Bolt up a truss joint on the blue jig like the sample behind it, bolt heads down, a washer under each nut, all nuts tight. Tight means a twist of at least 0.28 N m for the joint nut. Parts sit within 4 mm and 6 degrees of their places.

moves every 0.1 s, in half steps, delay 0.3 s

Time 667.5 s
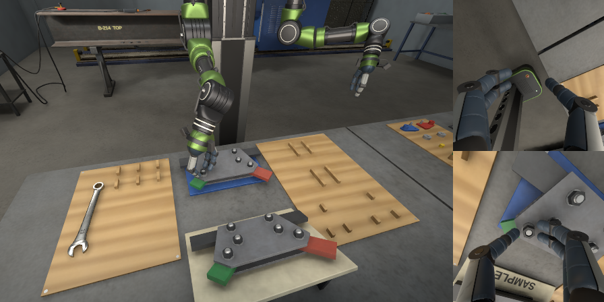C539 R486619372501600503559497581027t500477645i512522647m488521646e475541466 L649592477500600501469501405055t500537646i512465646m488464646e574545524

R500500500500484497500t500505500i500495500m500496501
R500500500500490497500t500505500i500495500m500495500
R500502503498508499500t500505500i500495500m500494500
R500502503500550500500t500505499i500496499m500495499
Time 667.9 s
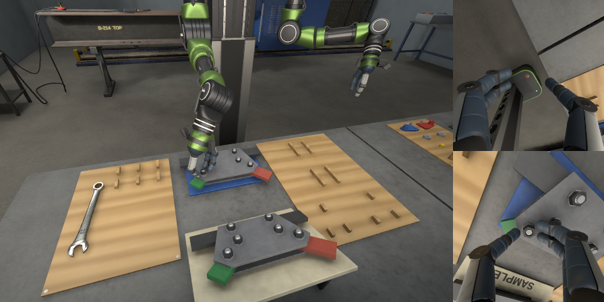C539 R487619372501600502555497583022t500480646i512519647m488520647e475541467 L649592477500600501469501405055t500537646i512465646m488464646e574545524

R499500504500592500500t500518492i500486495m500485495
R499498502500624500500t500526486i500480491m500480491
R499498502500640500500t500523488i500483492m500486493
R500496503499646502500t500520490i500484493m500489495
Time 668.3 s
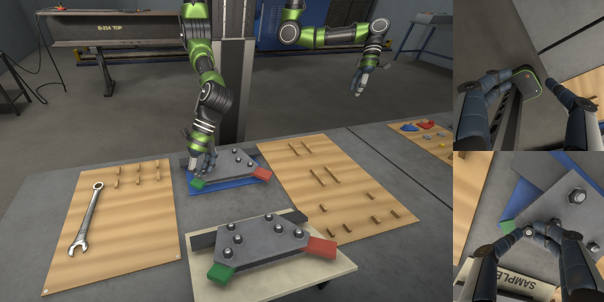C539 R487620372503600502565497576013t500484645i512515646m488514646e475541466 L649592477500600501469501405055t500537646i512465646m488464646e574545524

R500496503500648503500t500519491m500490496
R500496503500650503500t500520491
R500496503502650501500
R502496501502650501500
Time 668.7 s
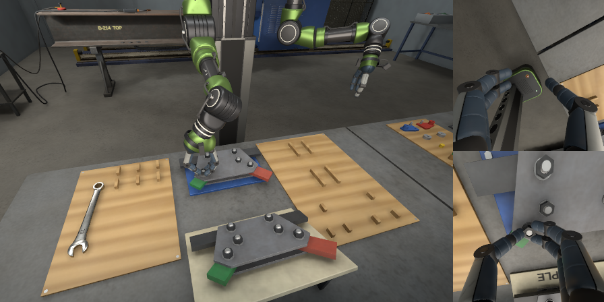C539 R486620372504600499599496513008t500486644i512513646m488510645e479537455 L649592477500600501469501405055t500537646i512465646m488464646e574545524

R503496502503648500500
R502496501503648500500
R502496501503648500500t500519491i500485494
R502496501503650500500
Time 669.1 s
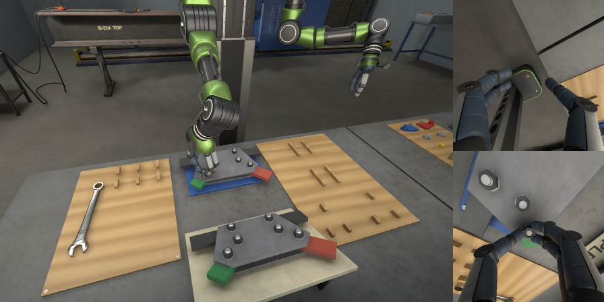C539 R486620372502600496577496437008t500486644i512513645m488510645e481529442 L649592477500600501469501405055t500537646i512465646m488464646e574545524

R503496500501650498500t500518492m500490496
R503496500501650498500i500486495
R501496498501650496500
R501496498501650496500
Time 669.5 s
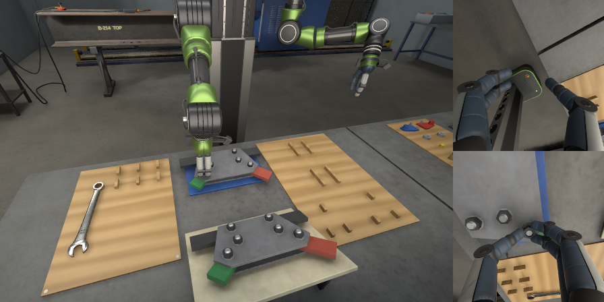C539 R487620372498600496508496400008t500486644i512513645m488510645e478523433 L649592477500600501469501405055t500537646i512465646m488464646e574545524

R501496498500650497500
R501496498500650497500t500516493i500488495m500491496
R501496498500650497500m500492497
R500496497498650496500t500515494i500489495
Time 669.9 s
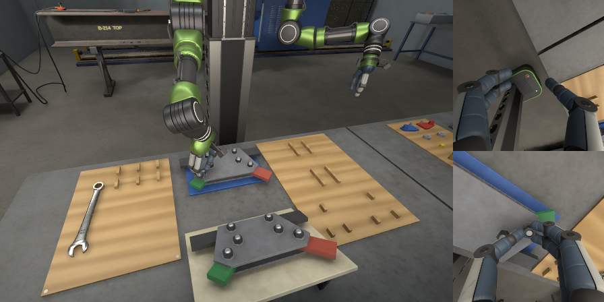C539 R487620372496600499426496433008t500486644i512512646m488510645e472530441 L649592477500600501469501405055t500537646i512465646m488464646e574545524

R498498499497650498500
R498498499497650498500
R498498499497648498500t500514494m500493497
R498496499497644498500i500490496
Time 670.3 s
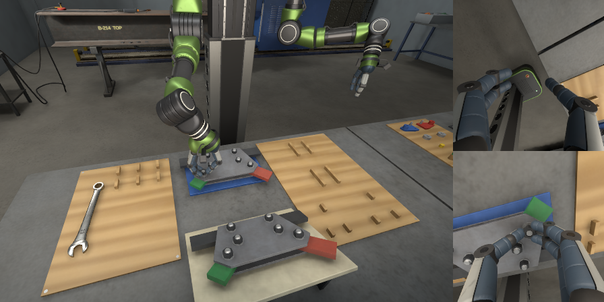C539 R487620372496600502400496497008t500486644i512512646m488510645e470536451 L649592477500600501469501405055t500537646i512465646m488464646e574545524

R498496499496636499500
R500496500494604498500
R500496500494564498500
hold
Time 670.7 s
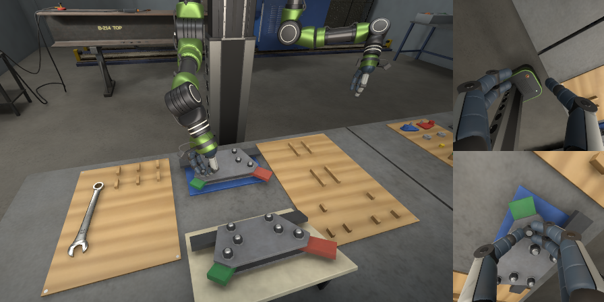C539 R487620372498600505428495570008t500486644i512512646m488510645e470541464 L649592477500600501469501405055t500537646i512465646m488464646e574545524

hold
hold
hold
R499492502499498502500t500513495
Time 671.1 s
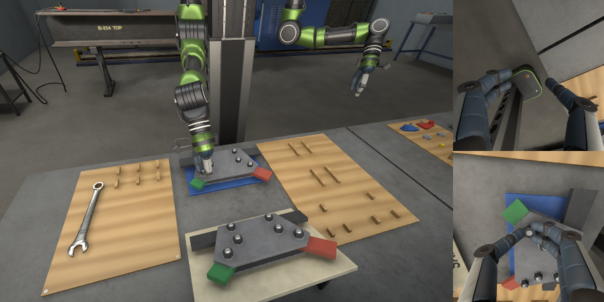C539 R487620372500600503458497591008t500486644i512513646m488510645e471542469 L649592477500600501469501405055t500537646i512465646m488464646e574545524

R499490502500490500500t500506498i500495498m500497499
R499490502500458500500t500499500i500501500m500501500
R499490502500420500500t500498500i500502500m500502500
R500492503500388500500t500497500i500502500m500503500
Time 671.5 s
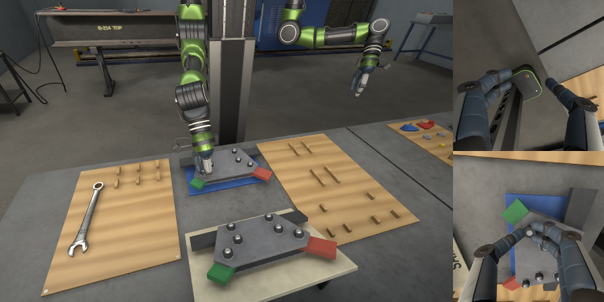C539 R487620372499600503458497591008t500486644i512513646m488510645e471543470 L649592477500600501469501405055t500537646i512465646m488464646e574545524

R499496502498370499500t500497500i500503500m500503500
R500498500500360497500t500495500i500506500m500508500
R501500498500358497500t500494500i500506500m500508500
R503498500501356496500m500506501
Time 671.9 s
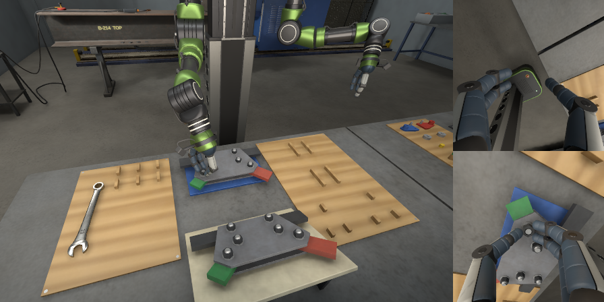C539 R487619372497600503419496558016t500481645i512516646m488514646e470541465 L649592477500600501469501405055t500537646i512465646m488464646e574545524

R502496501502356497500t500499500
R500496503502356497500
R499496504501356498500m500501500
R501496506503356500500
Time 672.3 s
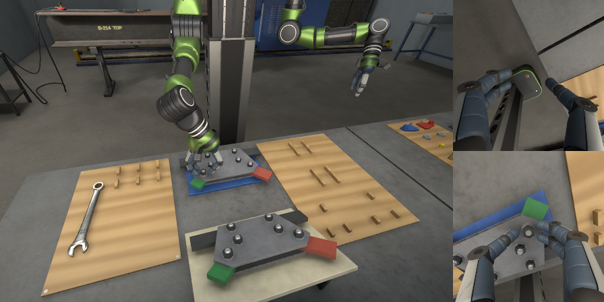C539 R487619372496600500401496484028t500476645i512521646m488521646e470536452 L649592477500600501469501405055t500537646i512465646m488464646e574545524

R501496506503358500500
R499496504503358500500
R499496504503358500500
R499496504503356502500
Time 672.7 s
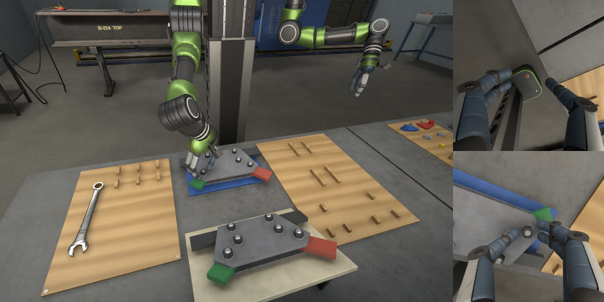C539 R487619372497600497434496425028t500477645i512522646m488522646e471530442 L649592477500600501469501405055t500537646i512465646m488464646e574545524

R499496504503356502500
R499496504502356501500
R499496504502356501500
R499498504500356503500
